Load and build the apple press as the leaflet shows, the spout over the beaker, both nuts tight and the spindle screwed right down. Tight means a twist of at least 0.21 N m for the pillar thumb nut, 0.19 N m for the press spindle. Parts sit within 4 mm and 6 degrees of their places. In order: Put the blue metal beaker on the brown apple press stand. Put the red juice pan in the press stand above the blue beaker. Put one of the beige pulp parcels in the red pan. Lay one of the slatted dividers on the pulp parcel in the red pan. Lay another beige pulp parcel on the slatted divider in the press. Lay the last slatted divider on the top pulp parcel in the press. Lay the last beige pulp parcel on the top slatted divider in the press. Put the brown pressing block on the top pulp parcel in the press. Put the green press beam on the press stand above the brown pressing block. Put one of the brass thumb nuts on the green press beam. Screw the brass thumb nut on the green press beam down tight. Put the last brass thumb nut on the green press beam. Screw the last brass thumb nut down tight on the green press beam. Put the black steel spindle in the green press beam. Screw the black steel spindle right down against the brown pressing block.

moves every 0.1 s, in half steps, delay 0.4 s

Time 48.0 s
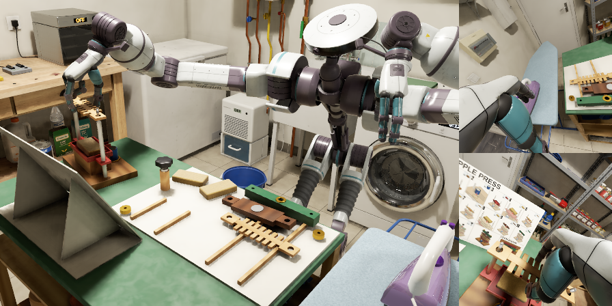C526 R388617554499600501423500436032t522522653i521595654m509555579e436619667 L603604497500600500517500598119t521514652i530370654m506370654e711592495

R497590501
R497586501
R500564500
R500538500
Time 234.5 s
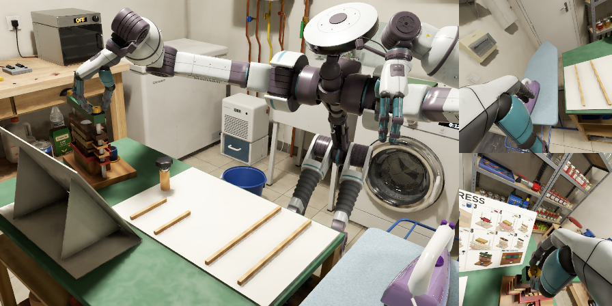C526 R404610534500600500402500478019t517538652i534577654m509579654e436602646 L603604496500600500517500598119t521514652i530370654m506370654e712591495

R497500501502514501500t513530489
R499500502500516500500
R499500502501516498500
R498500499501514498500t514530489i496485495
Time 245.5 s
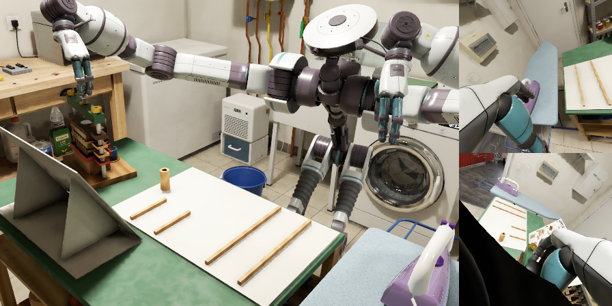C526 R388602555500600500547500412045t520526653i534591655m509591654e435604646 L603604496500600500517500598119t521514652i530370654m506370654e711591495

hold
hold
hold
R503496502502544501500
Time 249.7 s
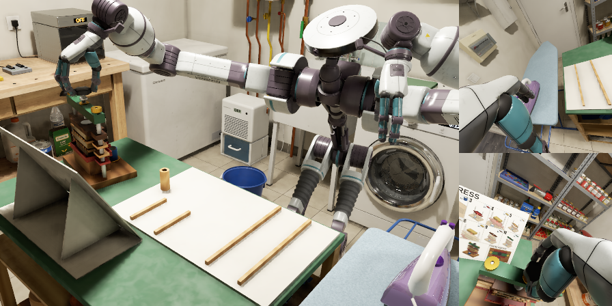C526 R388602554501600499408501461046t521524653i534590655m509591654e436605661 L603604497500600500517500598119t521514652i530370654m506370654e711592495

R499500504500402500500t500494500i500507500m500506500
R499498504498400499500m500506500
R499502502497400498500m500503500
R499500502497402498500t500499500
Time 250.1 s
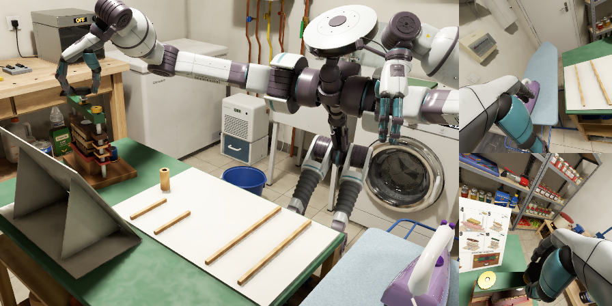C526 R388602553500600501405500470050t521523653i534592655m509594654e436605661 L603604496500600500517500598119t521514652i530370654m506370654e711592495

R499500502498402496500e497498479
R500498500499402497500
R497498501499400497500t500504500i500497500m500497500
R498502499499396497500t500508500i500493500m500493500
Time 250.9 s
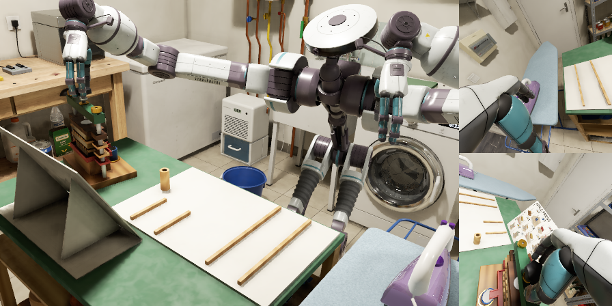C526 R388602555499600501513501401060t521518653i534598655m509598654e436606656 L603604497500600500517500598119t521514652i530370654m506370654e711591495

R502498501500592500500t501510498i499495499m500498498
R501498503498600499500t502515497i499494499m499496498e507512584
R503498499497598501500t502513498m499494499
R503498499498596503500i499492499m500493499
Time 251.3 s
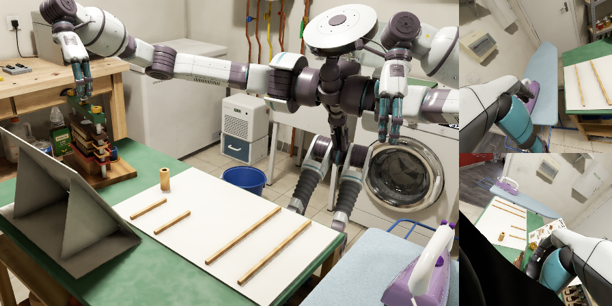C526 R388602554500600500542500409047t521523654i534591655m509591655e435604647 L603605496500600500517500598119t521514652i530370654m506370654e711591495

R501500498499596502500
R501500498499598502500e502490501
R501498498499600502500t501510499i500494499m500495499
R501498496501602503500t500504500i500498500m500498500
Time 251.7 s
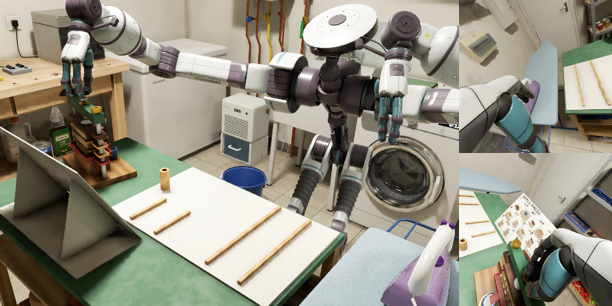C526 R388602554501600501473501404046t521525653i534591655m509592654e436607663 L603604497500600500517500598119t521514652i530370654m506370654e711591495

R501500496502600501500t500500499i500501500m500501500e496474437
R502500497502562501500t501500500
R501498498503518502500t501500500i500502500m500501500
R499500502503498502500t501499500m500501500
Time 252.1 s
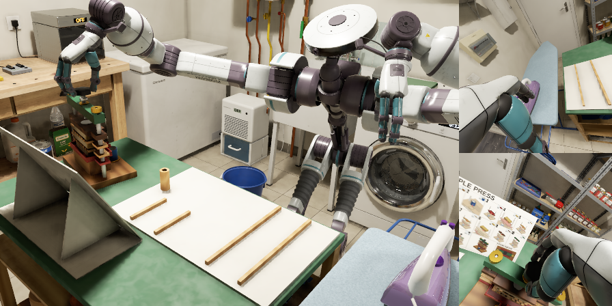C526 R388602554501600500416501446046t521525653i534590655m509591655e437606664 L603604497500600500517500598119t521514652i530370654m506370654e711591495

Rt500498500i500503500m500503500
Rt500494500i500506500m500506500
Rt500494500
Rt500496500
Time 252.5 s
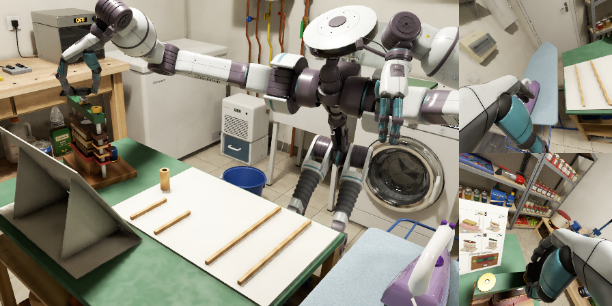C526 R388602553500600500401500489049t521523653i534592655m509593655e436602656 L603604496500600500517500598119t521514652i530370654m506370654e711592495

hold
R500500500498480499500
R502500501498440499500
R499500504500408500500
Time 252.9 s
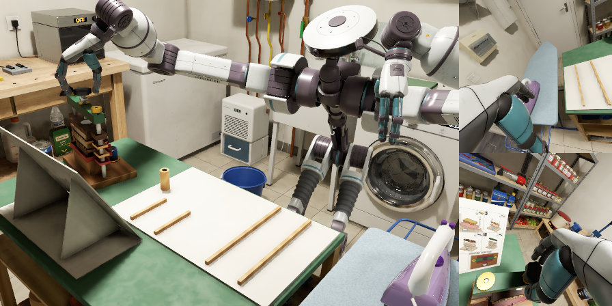C526 R388602554500600500401500488059t521518653i534597655m509598655e436602656 L603604497500600500517500598119t521514652i530370654m506370654e711592495

R499500504498398499500
R501498503497400498500e503510531
R500500500497402498500
R500500500498404499500
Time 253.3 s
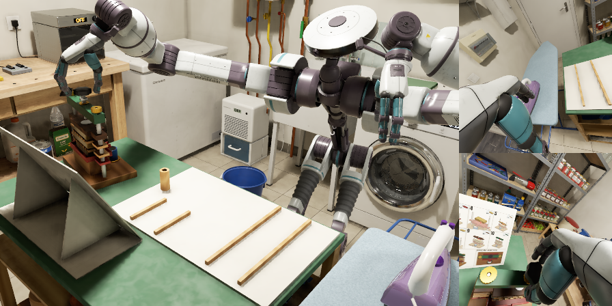C526 R388602553500600501405500468061t521517653i534598655m509599655e436604660 L603605496500600500517500598119t521514652i530370654m506370654e711592495

R499502502498404499500
R497500501498404496500t500503500i500498500m500498500e495490446
R496500502499402497500t500506500i500495500m500494500
R497498501498402499500t500509500i500492500m500491500
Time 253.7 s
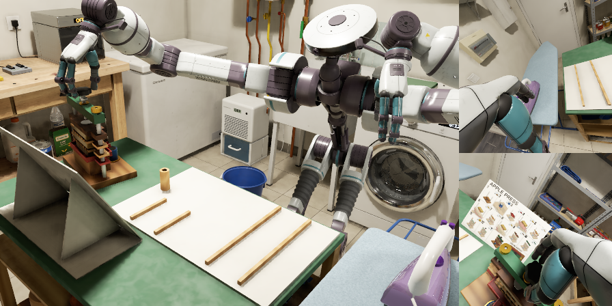C526 R389602554500600501452501412061t521517653i534598655m509599655e437607666 L603604497500600500517500598119t521514652i530370654m506370654e711591495

R499500497501438498500t500511500i500494500m500490500
R499500497501486498500t500504500i500494500m500499499
R500498500503540499500t500499500i500499500m500498499
R501500503503582499500t500505499i499498500m500497499e504510584
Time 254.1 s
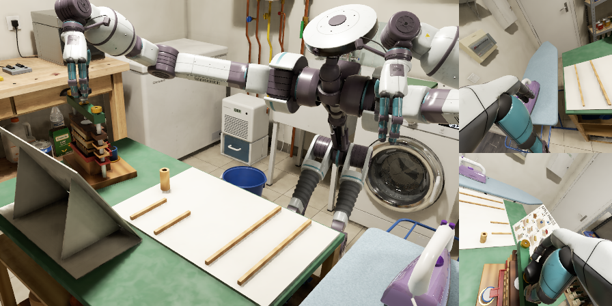C526 R388602555499600500523500403057t521519653i534596655m509597655e436605655 L603604497500600500517500598119t521514652i530370654m506370654e711591495

R502500501500598500500t501510498i499495499m500493499
R502500501497598501500t502514497i499493498m499493498
R500500500499598502500t502512498m499492498
R500500500499596502500
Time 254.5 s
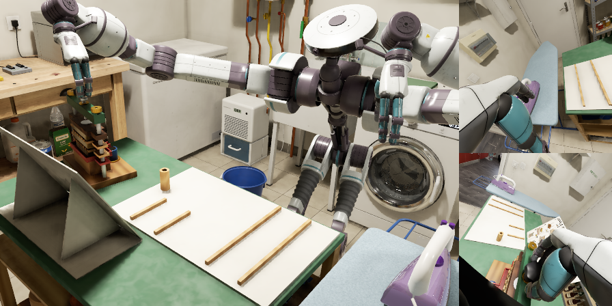C526 R388603554500600501536501407048t521523654i534591655m509592655e435605649 L603605496500600500517500598119t521514652i530370654m506370654e711591495

R500500500498596503500e503494514
R500498500498600503500
R499500497501602503500t500506499i499496499m500496499
R499500497502604501500t500501500i500499500m500499500e496476445
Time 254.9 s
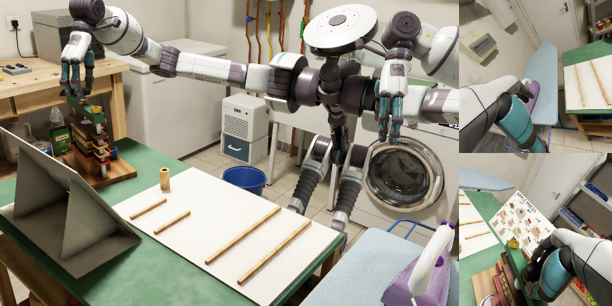C526 R388603554501600502465502406045t521525653i534590654m509591654e437607664 L603604497500600500517500598119t521514652i530370654m506370654e711591495

R499500497501584503500t500499500i500501500m500501500
R501500498502538504500m500501500
R500500500503484502500t501500500i500502500m500501500
R501502503503436499500t500499500m500501500
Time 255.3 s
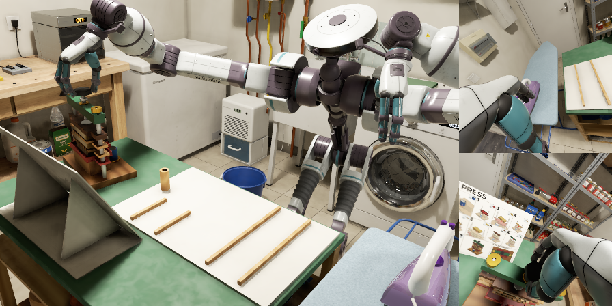C526 R388603554501600500411501455045t522525653i534590654m509591655e437605663 L603604497500600500517500598119t521514652i530370654m506370654e711591495

R499502504500406500500t500496500i500505500m500505500
R499500504498398499500t499493500i500506500m500508499e506514552
R501498503498400499500t500495500m500505499
R502498501497402498500t500498500m500502500
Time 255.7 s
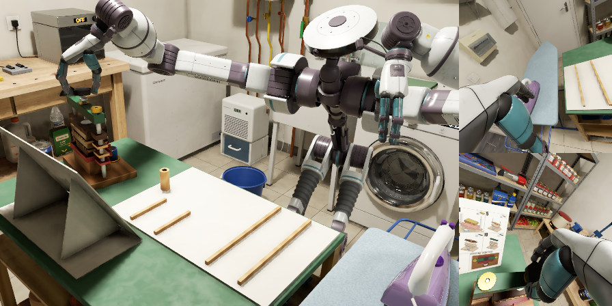C526 R388603553500600500401500483049t522523653i534591654m509593655e436603657 L603604496500600500517500598119t521514652i530370654m506370654e711592495

R500502500497404498500i499501500
R497500501497404498500
R497500501499404497500t500502500i500499500m500499500e495492443
R497500501501400498500t500506500i500495500m500495500
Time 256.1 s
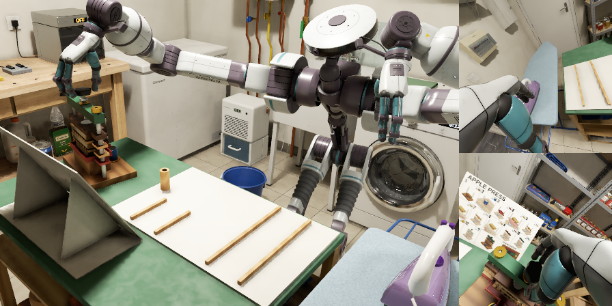C526 R388603554499600502437501422061t521517653i534597654m509599654e437606666 L603604497500600500517500598119t521514652i530370654m506370654e711591495

R500500500501402498500t500509500i500492500m500492500
R499500497499438497500t500511500i500490500m501490500
R499500497501486498500t500503500i500500501m501495500
R502498501503540499500t500501500i500501500m500501500e501502542
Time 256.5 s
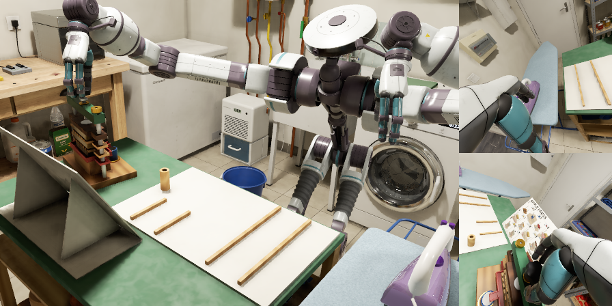C526 R388603554499600500504500400061t521517653i534598654m509599654e436606660 L603604497500600500517500598119t521514652i530370654m506370654e711592495

R502500501503582499500t500506499i499498499m499499499
R502500501500598500500t501512498i499494499m499496498
R503500499497598501500m500494498
R501500498498596503500t501512498i499492499m500492498e509502559
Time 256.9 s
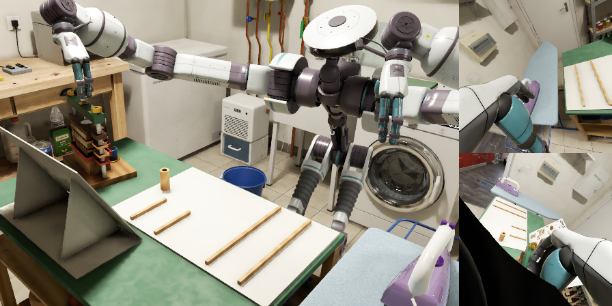C526 R388603554500600500546500411047t522524654i534591655m509591655e435604647 L603605496500600500517500598119t521514652i530370654m506370654e711592495

R501500498499596502500t502512498
R501500498499596502500
R499500497499598502500
R499500497501602503500t501507499i500496499m500496499
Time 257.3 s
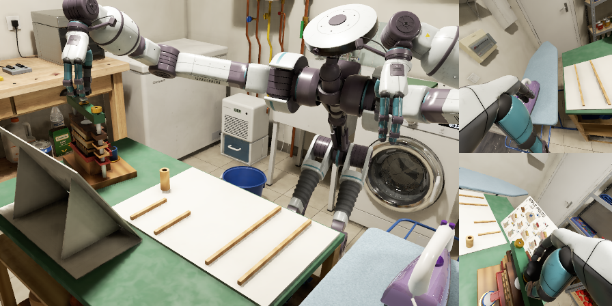C526 R388603554501600501473501404046t521526653i533591655m509592654e437606665 L603604497500600500517500598119t521514652i530370654m506370654e711591495

R499502497501604503500t500501500i500499500m500499500e495478446
R499500497501582503500t499500500i500501500m500501500
Rt500499500
R500502500503486502500i500502500m500501500
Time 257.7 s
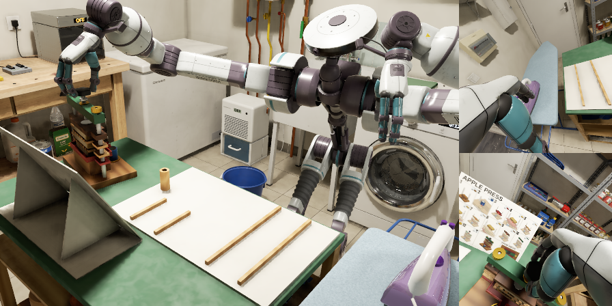C526 R388603554501600500421501438045t521525653i533591655m509591654e437606665 L603604497500600500517500598119t521514652i530370654m506370654e711591495

R501502503503436499500i500502500m500502500
R499502504501406498500t500496500i500505500m500505500e505516554
R499498504500398500500t500493500i500506500m500507500
R499498502497400501500m500504500
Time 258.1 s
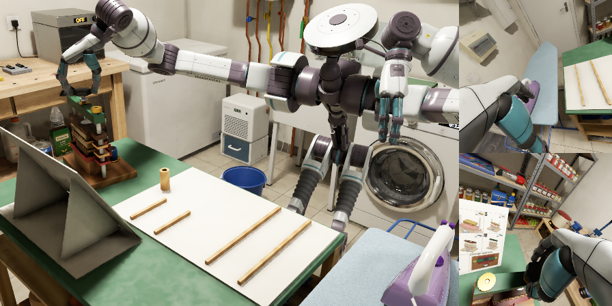C526 R388603553500600499401500489048t520523653i534592655m509593654e436603657 L603605496500600500517500598119t521514652i530370654m506370654e712591495

R500500500497402498500t501497500
R500502500498402496500e499500490
R497500501497404498500
R497498501498404499500t500503500i500499500m500499500
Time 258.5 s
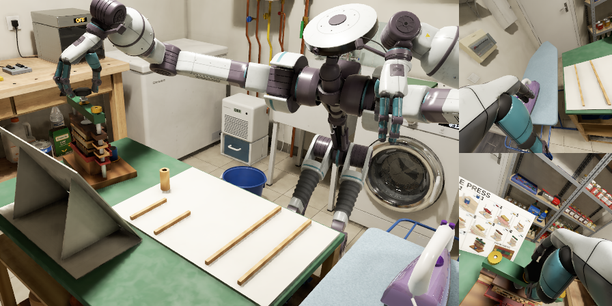C526 R388603554500600502430501429059t521518653i534597655m509599654e437606666 L603604497500600500517500598119t521514652i530370654m506370654e712591495

R498500499499400497500t500506500i500495500m500495500
R501500498499402497500t500509500i500492500m500492500e495478403
R501500498501438498500t500511500i500490500m500490500
R501498498501480498500t500501500i500499500m500499500
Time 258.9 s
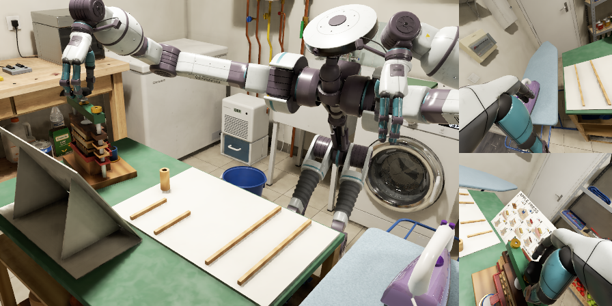C526 R388603554499600501486501401062t521517653i534599655m509599654e436606663 L603604497500600500517500598119t521514652i530370654m506370654e711592495

Rt500505499i500499499m500499499
R501498503500502500500t500510498i499497499m500497498
R500500500t501512498i499495499m500495498
Rt501512498i499493499m500493498
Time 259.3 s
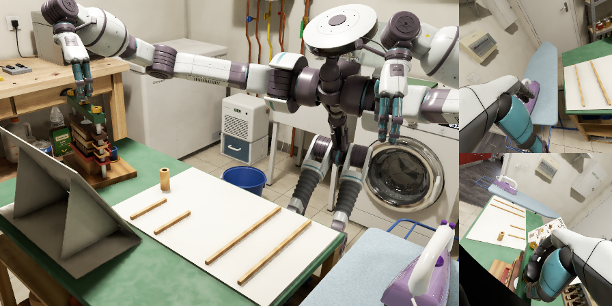C526 R388603554500600500547500412047t522524653i534591655m509592655e435603647 L603604496500600500517500598119t521514652i530370654m506370654e711591495

Rm500493499
hold
R500500500500520500500
R498500499502562501500
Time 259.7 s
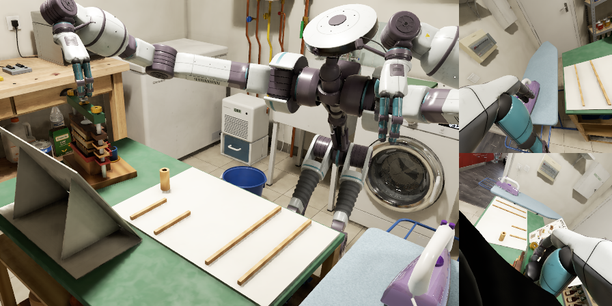C526 R388603554500600500547500412046t521526653i534591654m509592654e435603647 L603604497500600500517500598119t521514652i530370654m506370654e711591495

R498500499500590500500
R500500500497598501500e506510581
R498500499499598502500
R499500497499596502500
R499500497499596502500
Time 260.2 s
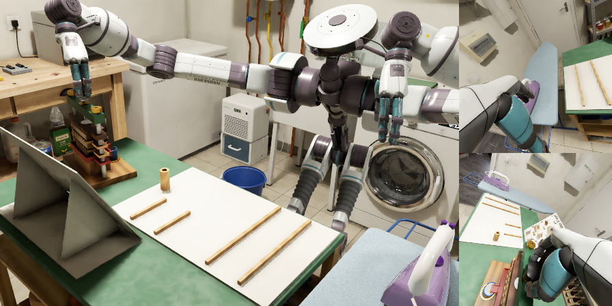C526 R388603554500600501527501404045t522525653i534590654m509591654e435605653 L603604496500600500517500598119t521514652i530370654m506370654e711591495

R499502497499596502500e502490501
R499502497501598503500t500510499i500496500m500496499
R499500497502602501500t500504500i500499500m500499500
R498500496502600501500t501500500i500501500m500501500e497474440
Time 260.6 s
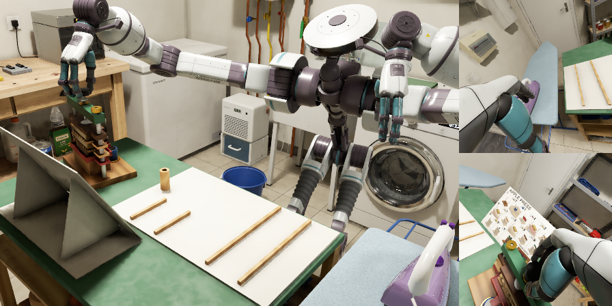C526 R388603554501600501456501410045t522525653i534590654m509591654e437607666 L603604497500600500517500598119t521514652i530370654m506370654e711591495

R499500497503562502500t501500500
R500500500503512502500t501500500i500501500m500501500
R499502502502458501500t501500500i500502500m500501500
R499502504501416498500t501498500i500503500m500503500
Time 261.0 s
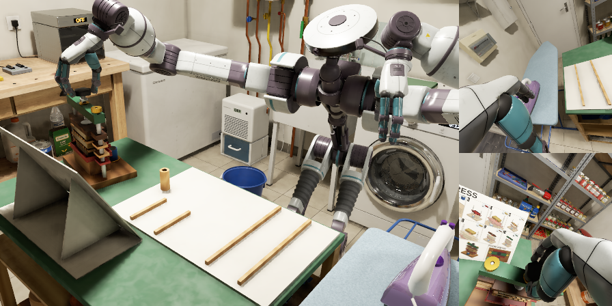C526 R388603554501600499407501464046t521524653i534590654m509591654e437604662 L603604497500600500517500598119t521514652i530370654m506370654e711591495

R499500504501400498500t500494500i500507500m500507500
R501500503498398499500t499493500m500505500e503516538
R500500500498400499500t499496500
R499500502497402498500t500499500
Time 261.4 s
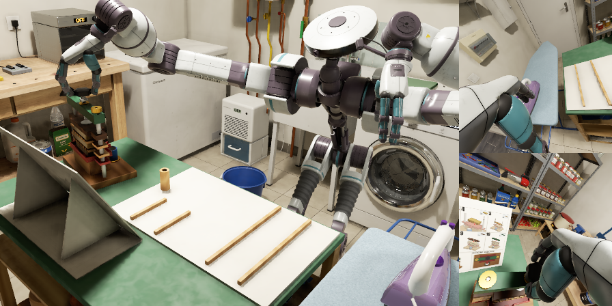C526 R388603553500600500403500477049t522522653i534591654m509593654e436603659 L603604496500600500517500598119t521514652i530370654m506370654e711592495

R499502502497404498500t500501500e498498482
R499500502498404499500
R499498502499402497500t500504500i500497500m500497500
R498500499499398497500t500508500i500493500m500493500
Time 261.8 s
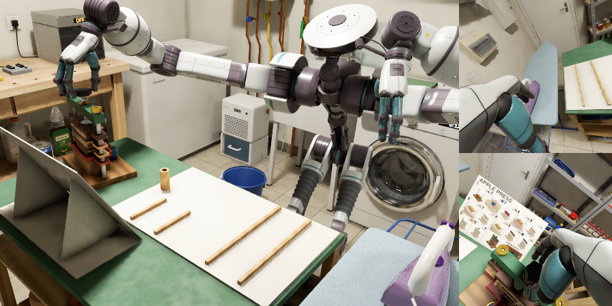C526 R388603554500600502444501417062t521516653i534598654m509598655e437606666 L603604497500600500517500598119t521514652i530370654m506370654e711591495

R499502497499416497500t500510500i500490500m500490500
Rt500501500i500498500m500498500
R502500501503514499500t500503499i499500500m500500499e499498512
R501498503503564499500t500509498i499499500m500499499
